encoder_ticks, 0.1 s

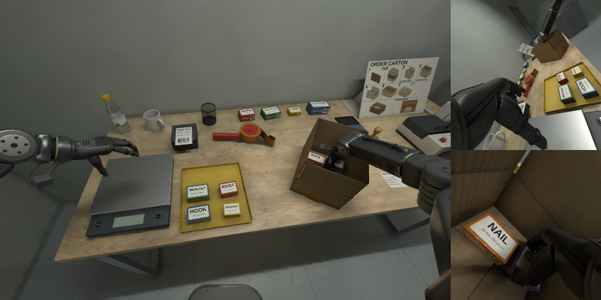R joints 71 48 -105 53 65 -40 53, 604 -466 918, -15 -4 -99, 88 -47 -11, 43, tips 13 9 104, 17 65 105, 4 65 105, -11 64 102, -23 74 92. L joints -12 80 9 116 113 -48 -44, 439 301 1132, 15 -21 -97, -56 79 -26, 81, tips 13 10 103, 18 -89 104, 3 -90 105, -10 -90 102, -23 -88 86. Torso joints 871. Base. Head 0 49. Camera 132 0 1539, 66 0 -75, 0 -100 0
2859,2590,852,2651,2785,1594,2648,43,13,9,104,17,65,105,4,65,105,-11,64,102,-23,74,92,1910,2962,2145,3364,3333,1502,1549,81,13,10,103,18,-89,104,3,-90,105,-10,-90,102,-23,-88,86,871,0,0,2048,2048,2601

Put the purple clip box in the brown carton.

2853,2586,852,2642,2784,1600,2648,29,15,42,96,17,45,101,3,55,102,-10,59,101,-22,74,92,1909,2962,2146,3364,3333,1502,1549,81,13,10,103,18,-89,105,4,-90,105,-10,-90,103,-24,-88,86,871,0,0,2048,2047,2601
